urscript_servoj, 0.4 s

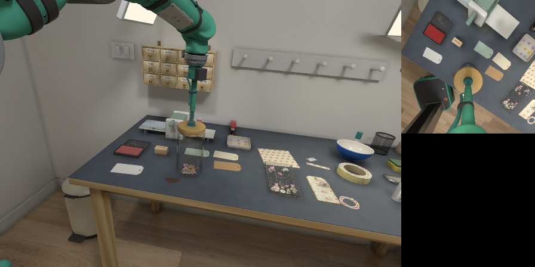R joints 61 42 7 55 -27 91 -87, 398 -599 191, 0 1 -100, 0 -100 -1, 0. Torso joints 505. Camera -168 -208 468, 72 -56 -41, -58 -81 8
servoj([1.0571, 0.7391, 0.1181, 0.9632, -0.4674, 1.5823, -1.5262])
rq_move(255)
set_torso([0.505])

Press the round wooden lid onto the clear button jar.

servoj([1.0569, 0.7367, 0.1316, 0.9752, -0.4545, 1.5499, -1.5130])
